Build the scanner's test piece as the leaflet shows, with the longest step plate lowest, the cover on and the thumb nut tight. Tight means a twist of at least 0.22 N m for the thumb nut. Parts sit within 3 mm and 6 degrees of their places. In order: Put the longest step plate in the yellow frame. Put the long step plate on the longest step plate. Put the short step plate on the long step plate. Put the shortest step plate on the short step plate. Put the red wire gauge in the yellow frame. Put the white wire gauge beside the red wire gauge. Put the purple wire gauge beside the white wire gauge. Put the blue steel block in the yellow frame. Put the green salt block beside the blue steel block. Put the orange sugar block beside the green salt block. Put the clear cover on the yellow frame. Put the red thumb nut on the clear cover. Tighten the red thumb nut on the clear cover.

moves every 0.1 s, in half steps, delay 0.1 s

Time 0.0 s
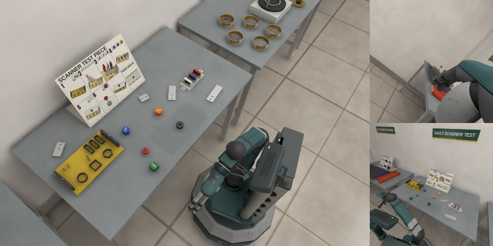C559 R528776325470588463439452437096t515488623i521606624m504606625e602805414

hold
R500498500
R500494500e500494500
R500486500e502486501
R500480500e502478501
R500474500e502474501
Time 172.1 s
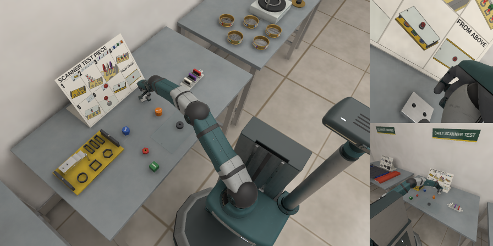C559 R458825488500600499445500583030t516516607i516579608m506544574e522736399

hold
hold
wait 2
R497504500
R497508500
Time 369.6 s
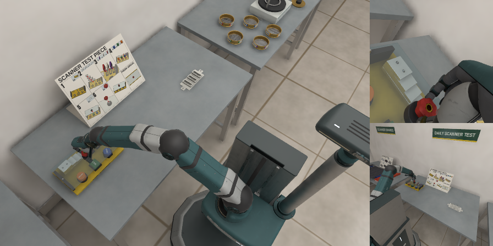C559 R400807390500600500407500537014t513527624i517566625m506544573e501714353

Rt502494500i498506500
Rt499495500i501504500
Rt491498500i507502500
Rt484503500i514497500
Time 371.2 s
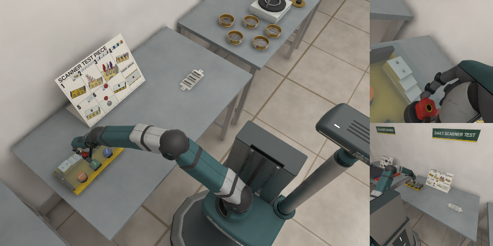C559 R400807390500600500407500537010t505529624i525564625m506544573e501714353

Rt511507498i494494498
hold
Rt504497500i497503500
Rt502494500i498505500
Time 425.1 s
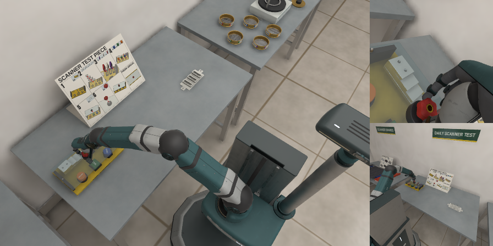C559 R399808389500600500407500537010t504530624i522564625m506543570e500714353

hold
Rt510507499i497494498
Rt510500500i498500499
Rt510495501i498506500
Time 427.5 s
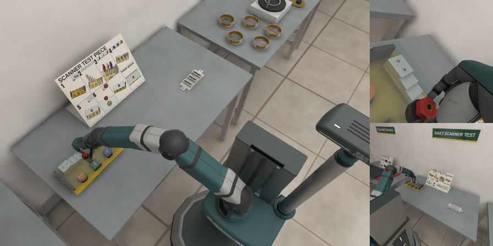C559 R400808390500600500407500537024t515520625i515574626m506543574e500714354

R500502500
R500502500
R500502500
R500502500
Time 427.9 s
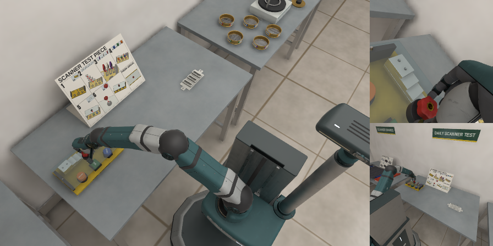C559 R400809390500600500407500537024t515520625i515574626m506543574e500714354

hold
hold
R500500500
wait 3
R500496500
hold
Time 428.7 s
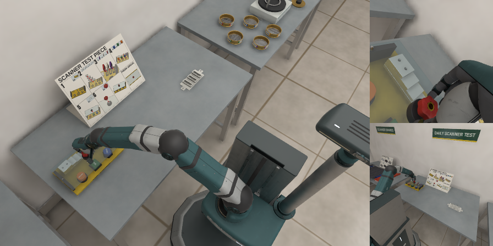C559 R400809390500600500407500537024t515520625i515574626m506543574e500714354

R500494500
hold
R500496500
hold
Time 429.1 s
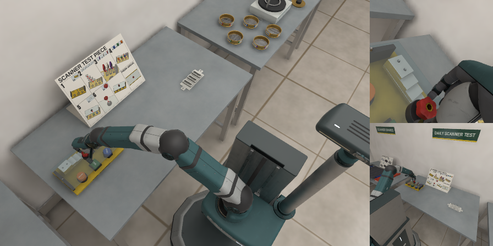C559 R400808390500600500407500537024t515520625i515574626m506543574e500714354

R500498500
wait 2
Rt500507500i500494500
hold
Rt500507500i500494500
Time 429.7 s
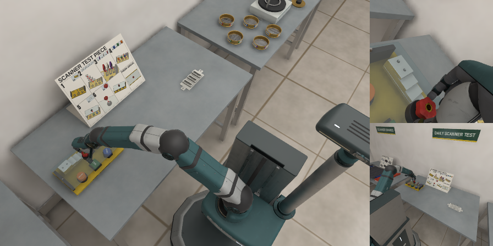C559 R400808390500600500407500537020t515523625i515571626m506543574e500714354

Rt500502499i500498499
Rt501506498i501494498m500500499
Rt501511497i502489497m500500497
Rt501513497i502487497
Rm500500497
Rm500500497
Rt501510498i501490498m500500497
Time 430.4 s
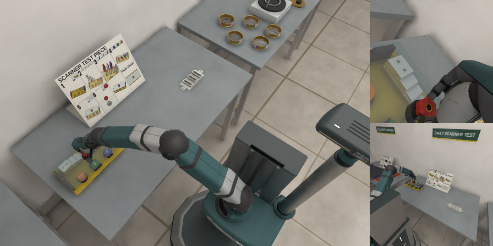C559 R400808390500600500407500537016t515525624i516569625m507543571e500714354

Rt501507499i500493499m500500497
Rt501506499i500495499m500500497
hold
Rm500501498
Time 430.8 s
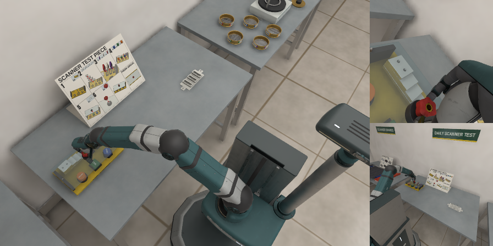C559 R400808390500600500407500537017t515525624i515569625m507543567e500714353

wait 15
Rt501510498i501490498m500500501
Rt501515496i502485496m499500500
Rt501516496i502484496m500500499
Rm500501498
Rt502516496m500501498
hold
Rm500500499
hold
Rt502519495i502482495
Rt503523493i503479493
Rt503526492i503476492
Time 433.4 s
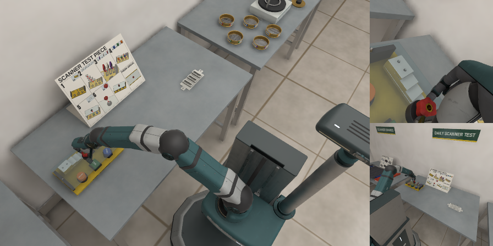C559 R400808390500600500407500537016t515526624i516568625m506545563e500714353

Rt504529490i504473490
Rt503522493i503479494m500500499
R502500501497504500500t503524492i503478493
R500500500496508502500t502517496i501484496
R502500501493510502500t501515496i500485496
R500500503493510502500t502517495i501484495
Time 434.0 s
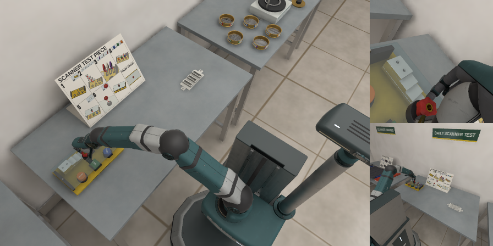C559 R400808390499600498408500540016t515526624i516569625m506545562e500714354

R502500504495510503500t504520494i502480494
R503500503495510503500t505524492i503477492
R503500503493510502500t505527491i503474491
R503500503493510502500t505530489i503471489
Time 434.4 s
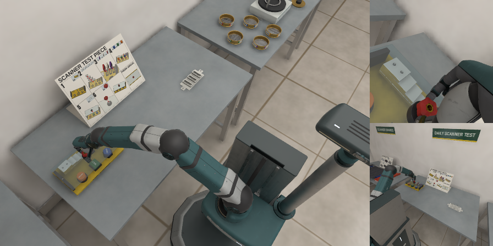C559 R400808389496600494411500546014t515527624i516568625m506545562e501714354

R505500504495510503500t504531487i504469487
R506500505493512505500t505531488
R505500507493512505500t505530488
R503498505495510503500i502469487
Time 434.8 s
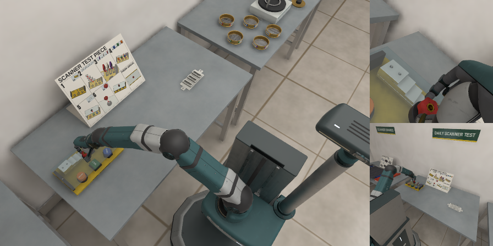C559 R400808389493599489415499553012t516529624i520567625m506545562e501713354

R502498504495510503500t503526490i499472489
R502498504495510503500t504529488i500470487
R505500507495510503500t506530488
R506500508495510503500
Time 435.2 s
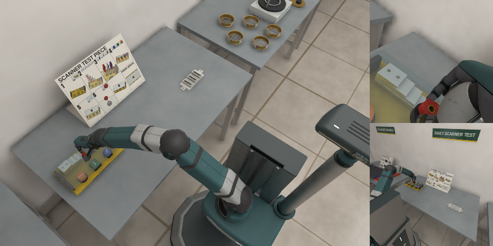C559 R399808389489598486419500558012t514529624i516567625m506545562e501713354

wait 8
Rt506529488
hold
hold
hold
R503498505497504500500
R505498507496508502500t507529488
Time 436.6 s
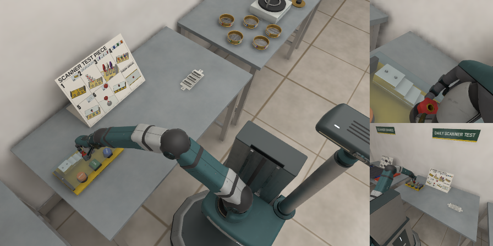C559 R399808389487598484421500561012t515529624i518567625m506545562e502713354

R505498507496508505500
R505498507496508505500
R505500507495508503500
R505500507495508503500
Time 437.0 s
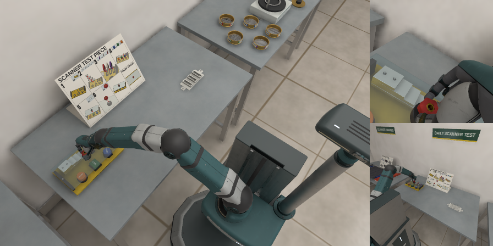C559 R399808389484597482423500564011t515530623i519567625m506545562e502712354

R506498508495508503500
R506498508495508503500
Rt509529489
R506498508499504502500
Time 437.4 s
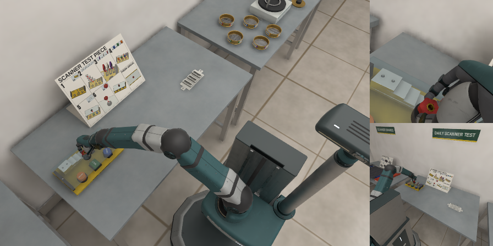C559 R399808389481596480427500568011t515530623i519566625m506545562e502712354

R506498508499504502500
R506498508499504502500
R506498508499504502500
R506498508499504502500
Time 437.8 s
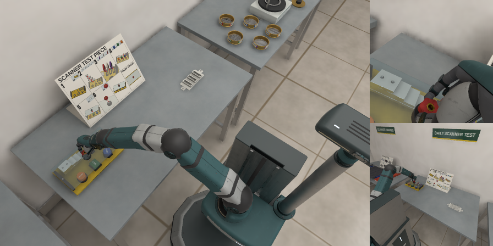C559 R399808389480596479428500569011t516530624i519567625m506545562e502712354

R506498508497504500500
R506498508497504500500
R506498508499504502500
R506498508497504503500t510528488
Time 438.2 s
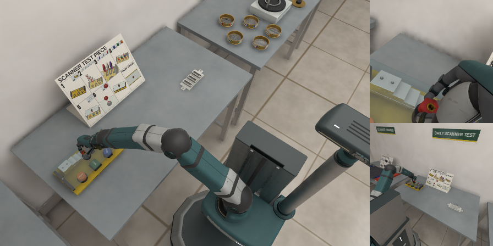C559 R399808389479595478429500570010t516530624i519567625m506545562e502712354

hold
R508498509499504502500
R508498509499504502500
R508498509497504500500
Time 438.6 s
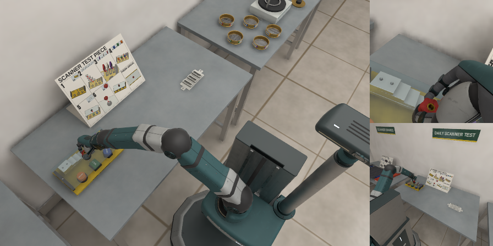C559 R399808389477595478430499571010t518531623i519566625m506545562e503712354

R502498501500500500500
hold
R503498503
hold
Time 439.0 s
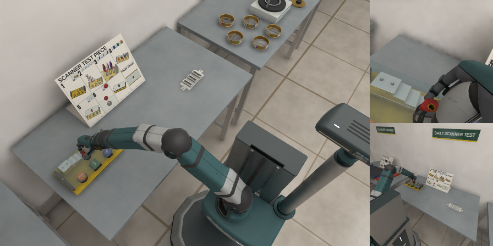C559 R399808389477595478430499571009t518531623i518566625m506545562e502712354

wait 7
Rt507526489i502470486
hold
hold
hold
R500498500500500500500
hold
hold
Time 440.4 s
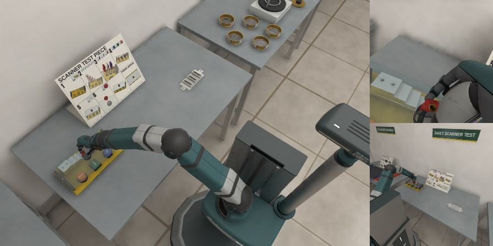C559 R399808388477595478430499571008t518532623i518565624m506545562e502712354

R503498503
R500500500500500500500
hold
Rt506528489i503471488
Rt495517492
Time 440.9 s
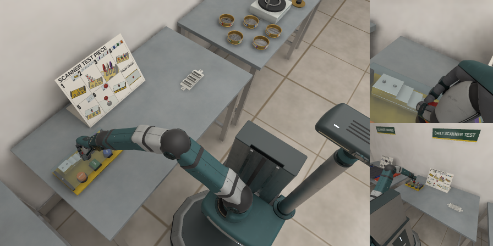C559 R397809388476595478429499571000t526547618i518557622m506545562e502712353

Rt493510496i503478490
Rt493507498i504476489
R513500500t493507497
Rt496508497i505474488
Rt495503499i504479490m500500502
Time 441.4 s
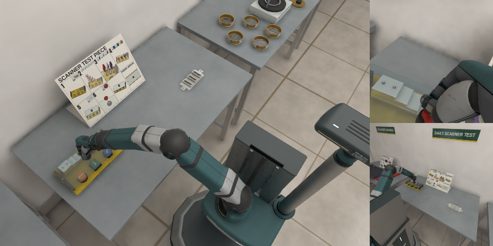C559 R397808388476595478429498571000t525554616i516557624m506545562e502712353

Rt491486505i501496498m500500504
Rt490470508i499513502m500500507
Rt490466508i498519502m500499506
Rt488463507i498520501
Rt487461504i500511500m500500502
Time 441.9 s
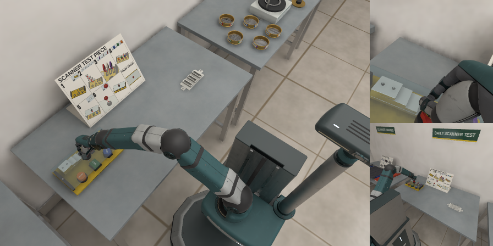C559 R398807388476595478430498571000t524544620i516566625m506544568e502712353

Rt492479500i500503500m500500505
Rt499497500i500499500
R503498503t502507500
R505498507500502500500
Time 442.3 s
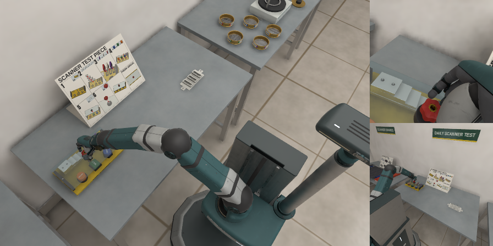C559 R399808388477595478430499571036t512509624i515577625m506544573e502712354

R505498507t502505500
R505498504
R505500504
R505500504500502500500
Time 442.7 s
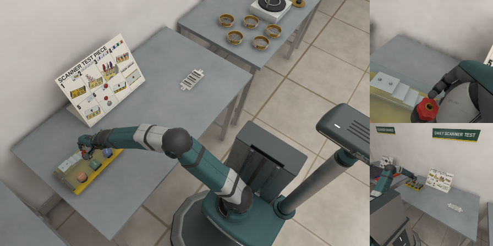C559 R400808390476595478430499572028t515517624i515576625m506544574e503711354

R505498504
hold
R500500503
hold
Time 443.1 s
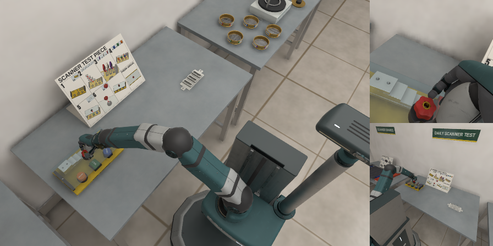C559 R401808390476595478431499572028t515518624i515576625m506544574e503711354

R500500500
hold
Ri500499500
Rt500504500i500495500
hold
Rt500504500i500495500
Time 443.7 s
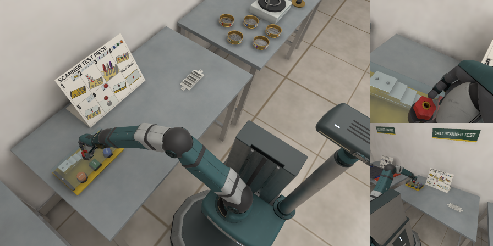C559 R401808390476595478431499572026t515518624i515575625m506544574e503711354

Rt500503500i500495500
Rt500503500i500495500
Rt500503500i500495500
Rt500503500i500499500
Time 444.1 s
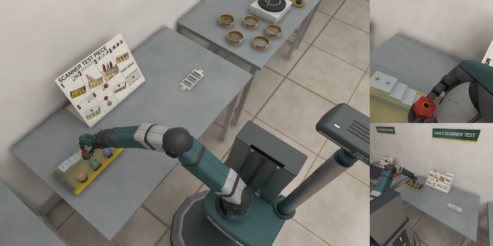C559 R401808390476595478431499572019t515523624i515569625m506544574e503711354

Rt500503500i500501500
Rt500504500
Rt499500500i500497499
Rt501512497i502484496m500500498
Rt502524492i504472491m500500497
Rt504531488i506467487m500500497
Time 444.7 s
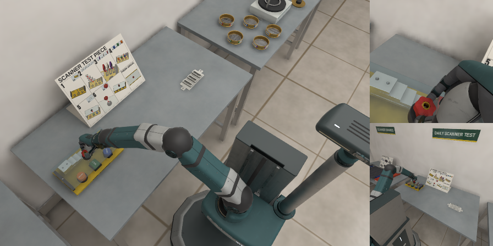C559 R401808391476595478431499572014t515527624i515567625m506544573e503711354

Rm500500497
Rt503531488m500500497
Rm500500497
Rm500500497
Ri506468486m500500497
hold
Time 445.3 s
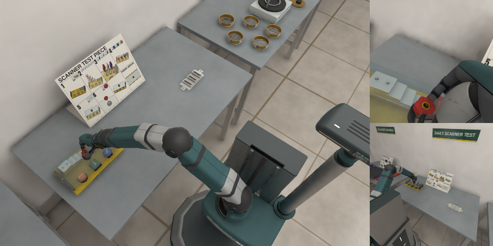C559 R401808391476595478431499572013t516528624i515566625m507544568e503711354

Rm500500497
hold
hold
Rm500501498
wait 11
R501498496
hold
hold
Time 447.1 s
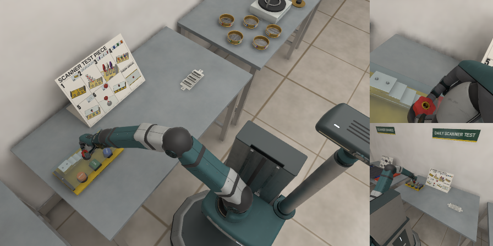C559 R401808391476595478431499572013t516528624i515566625m507545563e503711354

R501498496499502502500
R501498496496504502500
R501498496495506503500
R501500496496506505500
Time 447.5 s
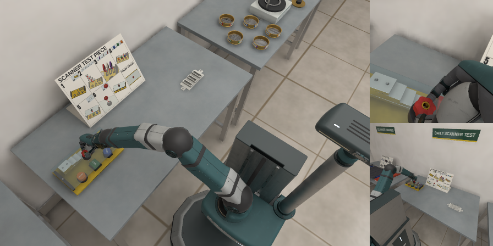C559 R401808391474594477433500574013t516528624i515566625m507545563e503711354

R503500497496506505500
R503498497496506505500
R503500497496506505500
R503500497496506505500
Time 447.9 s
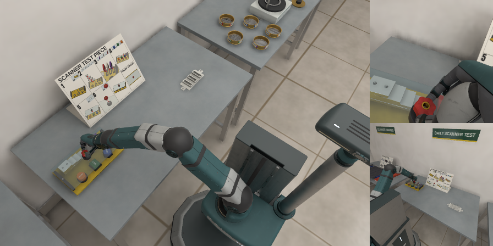C559 R401808390470592476436499577013t515528624i516566625m507545563e504710354

R503500497497504503500
R503500497496504505500
R503500497496506505500
R503500497496506505500
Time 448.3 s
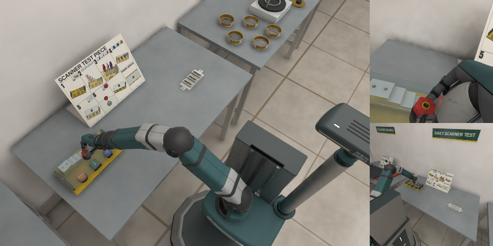C559 R401808390466591475439499579012t514529623i516567625m507545563e504710354

R504500498496506505500
R504500498496506505500
R503500500496504505500
R504500498496504505500
